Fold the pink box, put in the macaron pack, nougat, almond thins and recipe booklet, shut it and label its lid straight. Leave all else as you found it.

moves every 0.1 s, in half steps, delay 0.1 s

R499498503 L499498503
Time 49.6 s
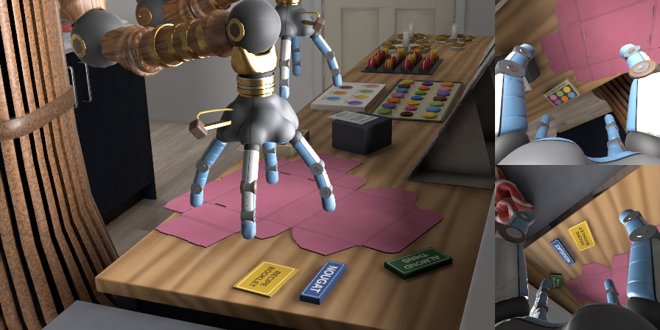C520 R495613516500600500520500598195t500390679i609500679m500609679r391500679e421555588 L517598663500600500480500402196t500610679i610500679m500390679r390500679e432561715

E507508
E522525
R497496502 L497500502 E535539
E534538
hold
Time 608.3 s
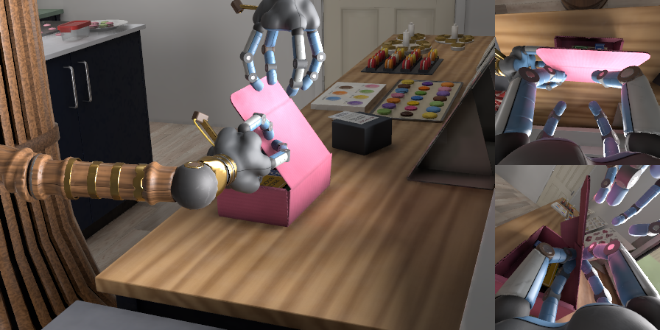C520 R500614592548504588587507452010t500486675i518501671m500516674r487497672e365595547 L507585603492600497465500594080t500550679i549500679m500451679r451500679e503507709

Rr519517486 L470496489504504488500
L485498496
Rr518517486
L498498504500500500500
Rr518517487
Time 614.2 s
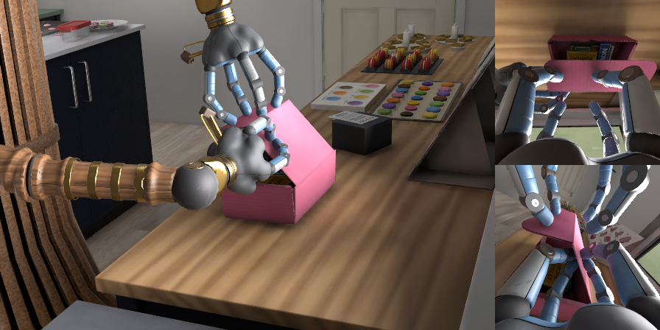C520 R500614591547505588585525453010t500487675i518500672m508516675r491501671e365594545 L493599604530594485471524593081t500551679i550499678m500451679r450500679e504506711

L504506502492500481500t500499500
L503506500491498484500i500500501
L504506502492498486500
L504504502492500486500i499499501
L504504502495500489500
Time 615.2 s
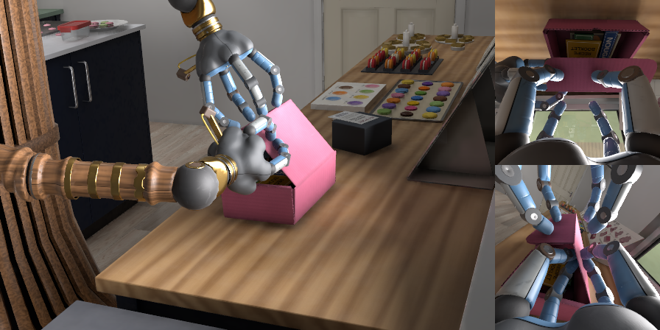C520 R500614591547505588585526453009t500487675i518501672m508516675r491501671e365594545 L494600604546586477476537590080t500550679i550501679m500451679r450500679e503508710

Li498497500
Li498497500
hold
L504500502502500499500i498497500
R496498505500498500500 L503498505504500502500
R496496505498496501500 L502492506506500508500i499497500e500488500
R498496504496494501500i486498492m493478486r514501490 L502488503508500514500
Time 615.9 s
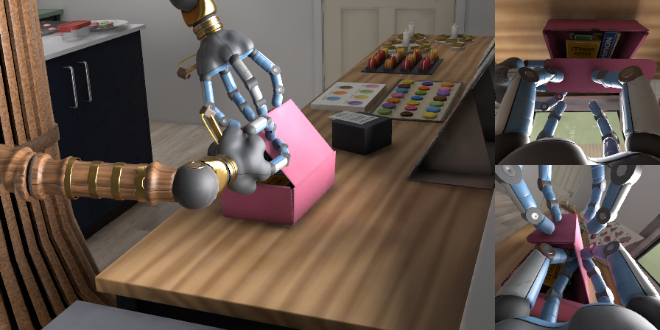C520 R500614591547505588585526454009t500487675i518501672m507516675r491500671e365594545 L494600604544587478476535591080t500550679i549499679m500451679r450500679e503507710

R497496502493492497500 L506488501510500518500
R497498502492490499500 L510488500509498520500
R500498503492490499500 L512486504511498522500
R501496502492488499500 L511488512512500524500i501500501
R500496500492488499500i486497492m494480487r515503489 L508492519512500524500e503498508
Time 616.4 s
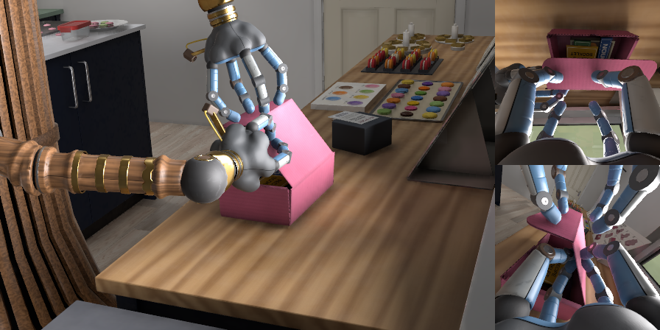C520 R500614591540510591588522458008t500486675i518501672m507514674r490499671e369590542 L495597605528595486471522593079t500549678i549497679m500450679r450500679e504504712

R500496500492490499500 L508496526508500519500i501502500
R497496500493492500500t500512492i489496494m494484490r513504491 L507500531506500513500i501503500
R497496502493492500500t500513492i487495493m494483489r515504490 L506500533
R497498502496494501500t500514491i486495492m495481488r516504489 L504498527501500502500i501503500
Rt500512492i489494494m495484490r514505490 L503496518
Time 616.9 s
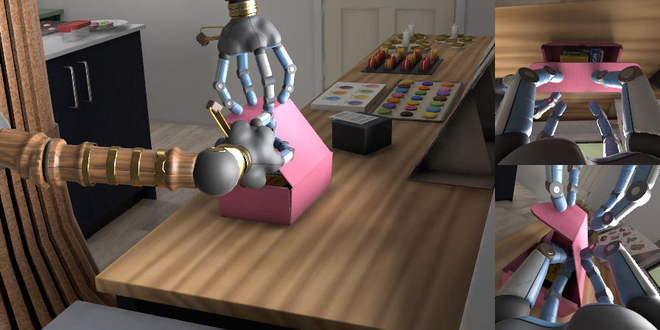C520 R500614591533516593592519465008t500486675i518501672m507514674r490498672e374585538 L497596612513599493468510594079t500549679i549499679m500450679r450500679e504504717

Rt500513491i487494493m494483489r515505489 L502498510
Rt500514491i486494492m494482488r517505488
Ri486493492
Rr517506488
hold
L498498504
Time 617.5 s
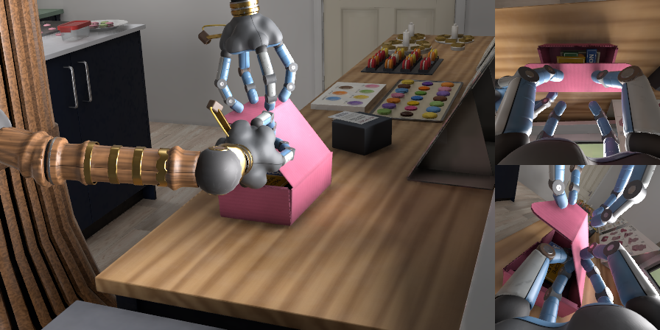C520 R500614591532516593592519465008t500486675i518501672m507514674r490499672e375585538 L498596614512599494468510594079t500549679i550501679m500450679r450500679e504504719

Li500499500
Ri486491492m495482489
hold
R498496501497496500500t500511493i489493494m496487492r513504491
R497496500491490501500t500504498i496498498m499496498r505502497
R494494499485484503500t500499500i501500500m500501500r499500500
R495494496480476502500t500499500i501500500m500502500r499500500
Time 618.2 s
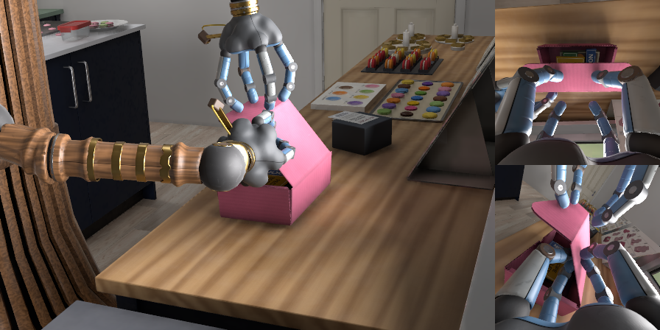C520 R500614591528519594593519469009t500485676i518502672m508514674r489498672e377583537 L498596614512599494468510594079t500549679i550500679m500450679r450500679e504504720

R494494492477472502500t500498499i502499500m499502500r499501499
R494492492478470503500t500498499i502499500m500502500r499501499e570434475
R493492490477470506500t500492500i508498502m499507501r494502500 Le500496497
R495492489477472506500t500481502i520497505m496517503r482503503
R496492488479472508500t500481502i526496505m493520503r477503504
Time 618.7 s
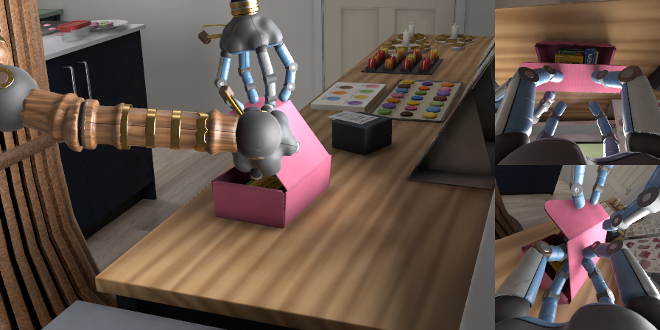C520 R498613588502539592598518490022t500479676i525503673m507520675r481497674e391568530 L498596614513599494468510594079t500549679i550500679m500450679r450500679e504504719

R499492488480472509500t500488502i523497505m495514503r477504504 Lt500501501
R501490487480474509500i508499503m497506502r483503503
R500490483481476508500t500500501i497501501r492502502
R502488479483478507500t500499501i495501500r501499501
R509482479483480507500i494501500m499500500r505499500 Lt500501500
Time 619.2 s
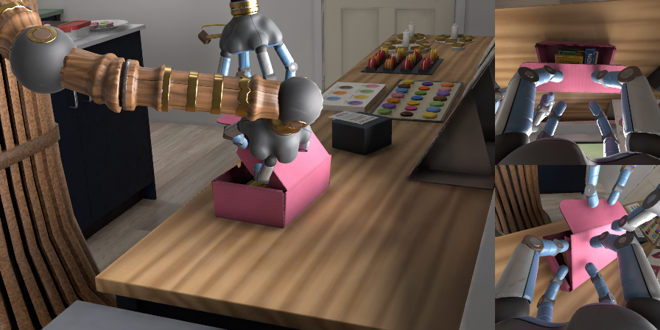C520 R497612583477554581596526510054t500463679i544500679m501536679r455502679e409553532 L498596614512599494468510594079t500549679i550500679m500450679r450500679e504503719

R517478483486484508500t500499500i495500500r506499500
R516480491487496506500i495500500r506499500
R510486500489506505500t500505498i494500498m500494498r506499498
R507488500489514505500t500512495i485500494m500484493r515500493
R512488499486520505500t500501500i499500500m500501500r501500500
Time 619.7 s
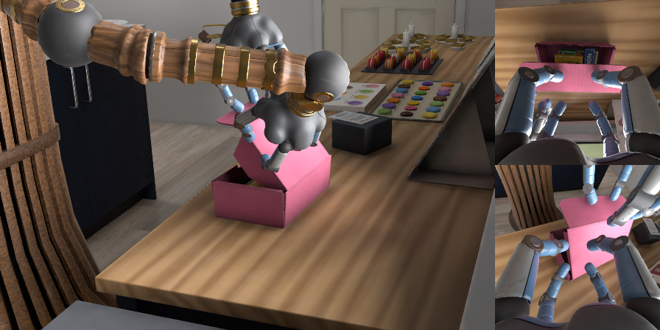C520 R501608579469561573594534511050t500465678i537500678m500534678r464500678e420544537 L498596614512599494468510594080t500550679i550500679m500450679r450500679e504503719

R516490499483522507500t500496502r497500502e499482488 Lt500501500
R520492498483524507500 Lt500501500
R523494498483524507500
R526496502483524507500
R528502505483524507500
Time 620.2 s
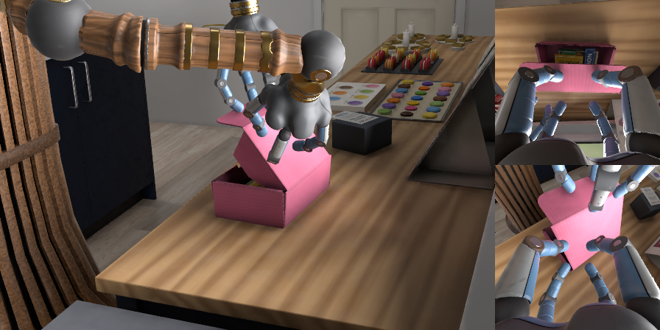C520 R507606578480570568590540485053t500463679i536500678m500536678r464500679e417540532 L498596614513599494468510594080t500550679i550500679m500450679r450500679e504504719

R531510505481524508500
R537516511481524508500
R543518516483524507500e535484529
R544522521483524507500
R543526523481524508500
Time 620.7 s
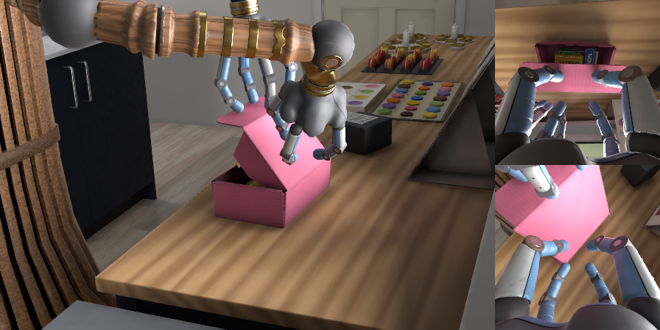C520 R518611580488580559580543458053t500463679i537500678m500536678r464500679e422536535 L498596614513599494468510594080t500550679i550500679m500450679r450500679e504504719

R543530523480526507500
R540532523482526505500
R534530525482524505500
R527530525480524507500
R520530525480524507500
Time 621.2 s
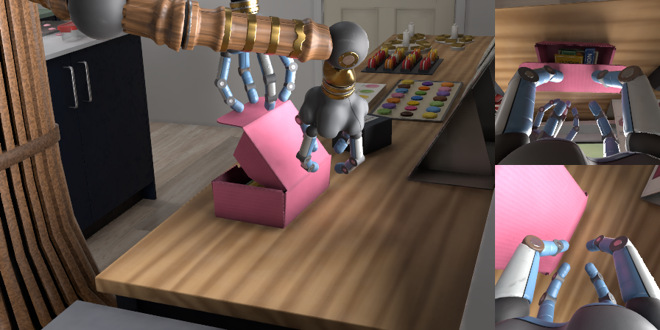C520 R530620586494588547564540434053t500463679i537500678m500536678r464500679e431535546 L498596614513599494468510594080t500550679i550500679m500450679r450500679e504504719

R512532524483524507500
R504534524483524507500e521498534
R500534524480524507500
R502530520482522505500
R502530520485520506500
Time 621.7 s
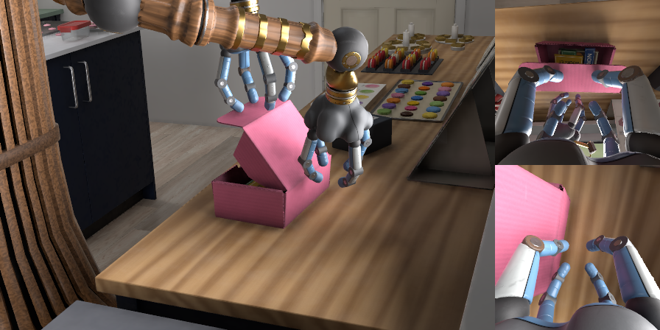C520 R533630592495595532543531415053t500463679i537500678m500536678r464500679e437533553 L498596614512599494468510594080t500550679i550500679m500450679r450500679e504503719

R500524514489516505500 Lt500500501
R497518510491512504500
R497508502
R497500502
Lt500500499
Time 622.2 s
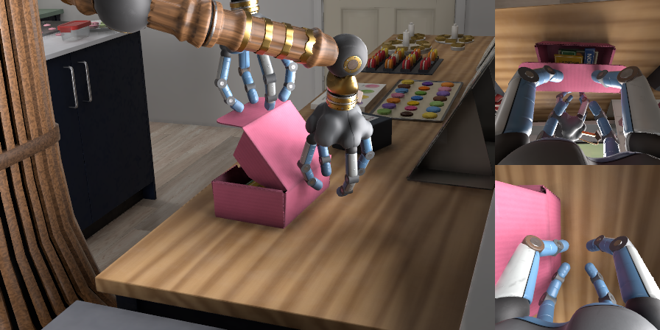C520 R534636594495597524532525409053t500463679i537500678m500536678r464500679e439534558 L498596615512599494468510594080t500550680i550500679m500450679r450500679e504503719

hold
hold
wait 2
R492498503500502500500 L496502498500504500500
R490498502500504500500 L498504497500508500500
R488498504500506500500 L496504498499506498500
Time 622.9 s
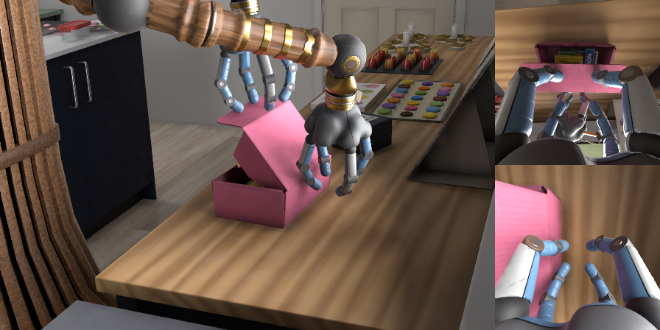C520 R533636594495597524531525408053t500463679i537500678m500536678r464500679e439535558 L498596614512599494470510595080t500550679i550500679m500450679r450500679e504504719

R488498504502506499500 L496504501497502495500
R488498504 L495504503495500493500
R488496504500504500500r498499500 L493504505496500491500
R491496504 L493510505492500486500
Rr497498501 L491516504490500482500
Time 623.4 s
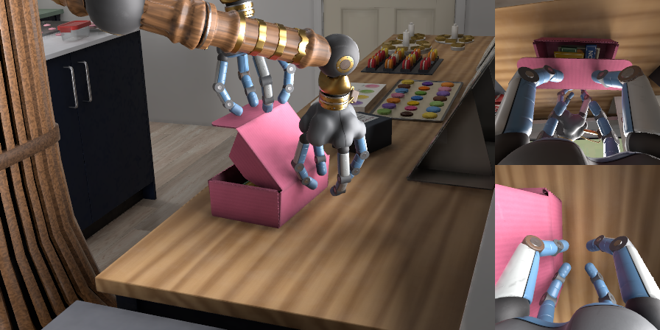C520 R531636595496597525528525407053t500463679i537500678m500536678r465502678e437534554 L497598614518598490473515595080t500550679i550500679m500450679r450500679e504504720

L489522505489500478500
Rr496497501e505506511 L487524506488500476500t500500501e500512500
Rr496496501 L489526505488500476500
L492526506488500479500
Rr495496501 L491528504490500482500
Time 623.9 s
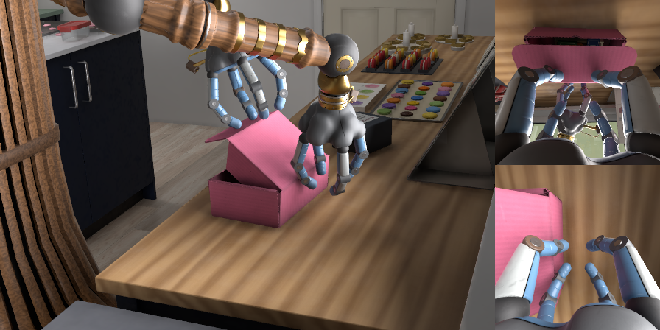C520 R531635595496597525528525407053t500463679i537500678m500536678r465502678e437534554 L495604615537591480477529593080t500550679i550501679m500450679r450500679e504507722

Rr495496501 L491532504492500486500
L492530503494500487500t500500499
Rr495496501 L495530503495500489500e498526494
Re505500511 L495526503497500492500
Rr495496501 L494520502497500495500i500499501
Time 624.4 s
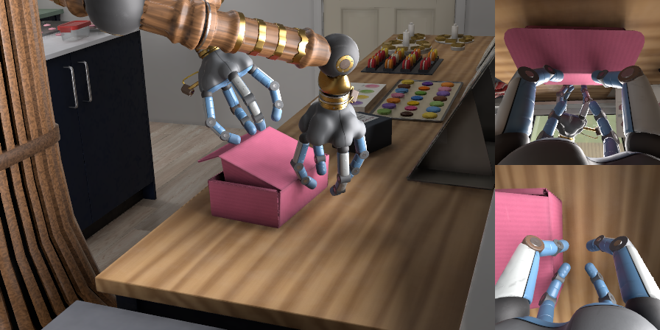C520 R531636595496597525528525407053t500463679i537500678m500536678r463500679e437535554 L494612616546585474481537591080t500550678i550500679m500450679r450500679e504515722

L494514502498500497500
L497508502t500500501
Rr498498501 Li500500499
hold
Rr499499501
hold
Lt500501500
hold
Rr500499500
hold
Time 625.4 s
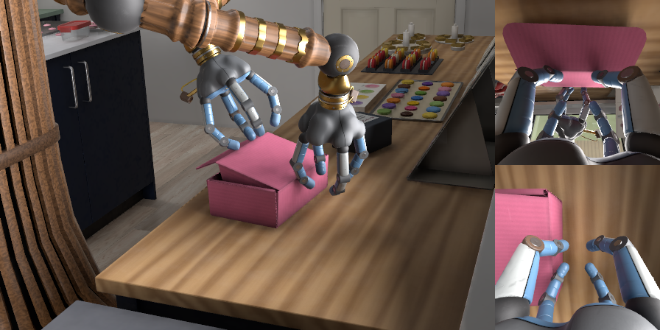C520 R531635595496597525527525407053t500463679i537500678m500536678r462499680e437534554 L493614617548584474482538590080t500550679i550500678m500450679r450500679e503518721

Rr500500499 L498500501t500504501i503500501m500497500r497500500
L494498502502500503500t500511501i508500501m500491500r491500500
Rr501500500 L491496504503502508500t500518500i513500500m500486500r486500500
L486492505506502513500t500521499i518501500m500483500r483500500
L484490509509502516500t500515499i522501499m500483500r483500500
Rr500501500 L482490510511502519500t500507500i520501499
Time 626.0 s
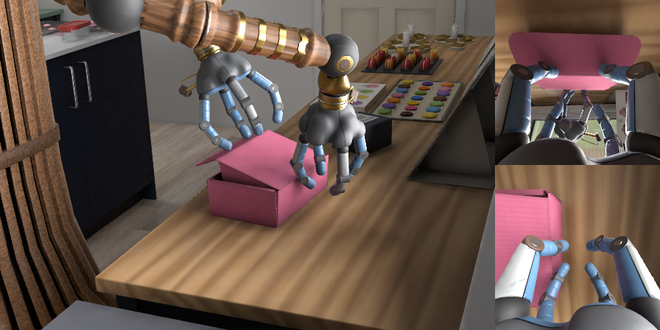C520 R531636595496597525527525407053t500463679i537500678m500536678r463499679e437534554 L491613618541588477480533592115t500570679i564500679m500435679r435500679e503516722

L482490513511502519500i516500499
L482488513512502521500
L481488511512502521500e501480494
L480490509511502519500i500501500
L482490505510502518500i498500500
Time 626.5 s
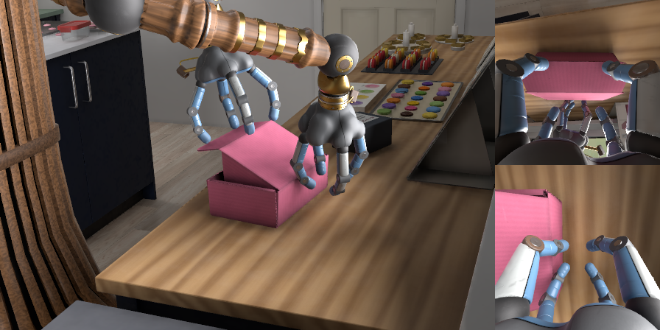C520 R531636595496597525527525407053t500463679i537500678m500536678r463500679e437534553 L486611621523596486477519595128t500574679i583500678m500426679r426500679e504510723

L486490505508500514500i494500501
L489496505507500510500i492500501
L494500502501500502500
L499504498497500495500i496500500
L500508497496500491500
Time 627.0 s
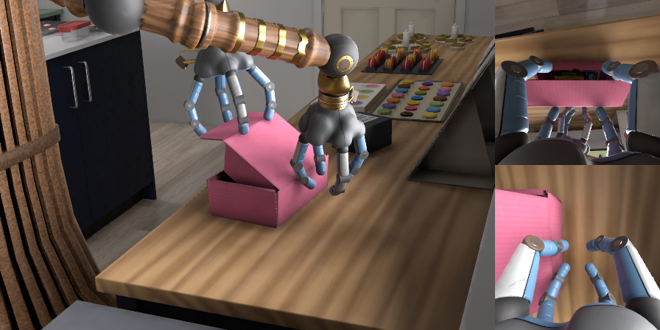C520 R531635595496597525527525407053t500463679i537500678m500536678r463500679e437534553 L483610622515598490476513596128t500574679i575500679m500426679r426500679e504509723

L500506497496500491500
L499504498497500495500
hold
hold
hold
Lr501500500
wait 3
Lr501500499
L497498500
hold
Lr501500500
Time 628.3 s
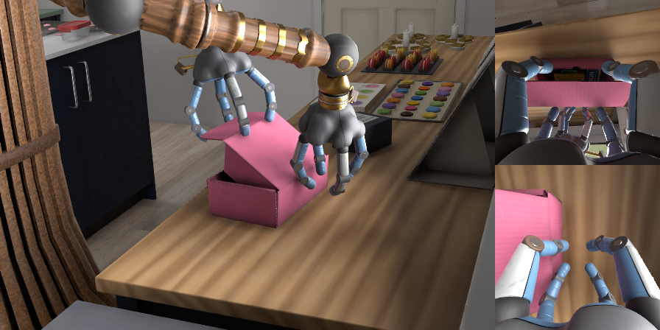C520 R531635595496597525527525407053t500463679i537500678m500536678r463500679e437534553 L484612622520597488477517596128t500574679i574500679m500426679r426500678e504511723

hold
Lr500500501
L497500500499500498500
L502506496499502496500
L508512494497502492500
L510512493494500492500e499504496
L505512497493500490500
L500514497492500486500
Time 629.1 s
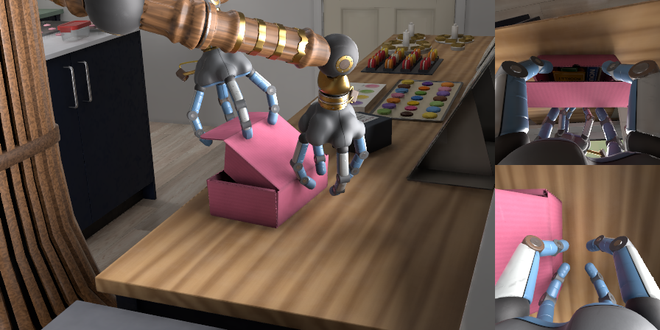C520 R531635595496597525527525407053t500463679i537500678m500536678r463500679e437534553 L486614620525596485478520595129t500574679i574500679m500426679r426500679e504511722

L499516498490500482500m500501499
L502514499489500481500
L503512498490500482500
L505512497492500486500m501500500
L507510495492500489500
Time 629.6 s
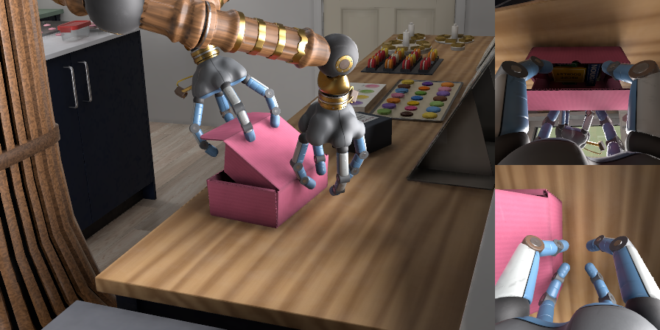C520 R531635595496597525527525407053t500463679i537500678m500536678r463500679e437534553 L487618619539589477482532593128t500574679i574500679m500427678r426500679e503517722

L507506495
L507504495499500496500
L507504495502500499500
L505504494501500502500
L505502497502500503500m500500501
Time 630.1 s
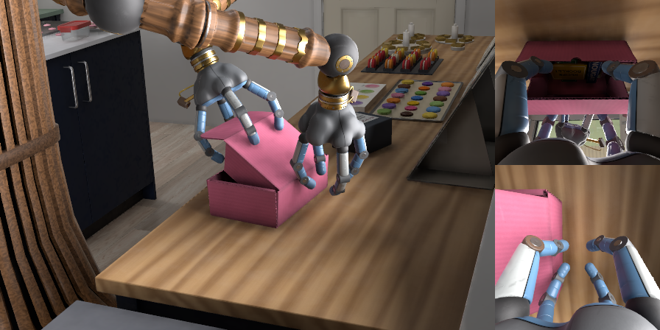C520 R531635595496597525527525407053t500463679i537500678m500536678r463500679e437534553 L490620618544586474484536592128t500574679i574500679m500426678r426500679e503520721

L503500498503500505500
hold
hold
L498500501
Lm500501500
hold
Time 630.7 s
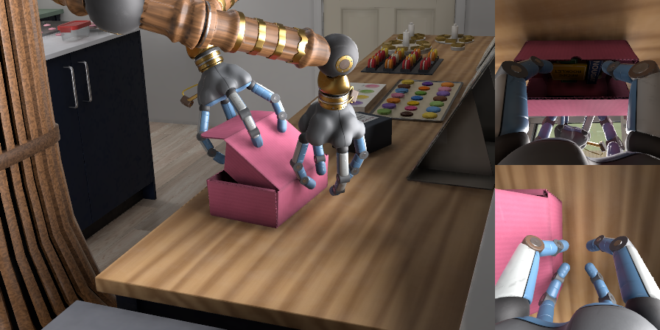C520 R531635595496597525527525407053t500463679i537500678m500536678r463500679e437534553 L491620617541588475483534593129t500574679i574500679m500426679r426500679e503519721

hold
L492498503e502494499
L488494504498500501500
L483486504501502504500
L481482508506500508500m501502499
L481478511509500513500m501501499
L480476509510500518500
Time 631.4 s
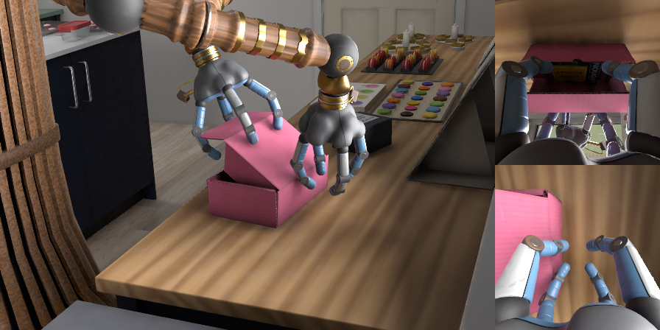C520 R531635595496597525527525407053t500463679i537500678m500536678r463500679e437534553 L488618618538589477482532593128t500574679i574500679m500426679r426500679e503517721

L484476509512500521500
L489476508514500524500e502468496
L493476505516500526500
L496478501517500527500m500500501
L500482497519500531500
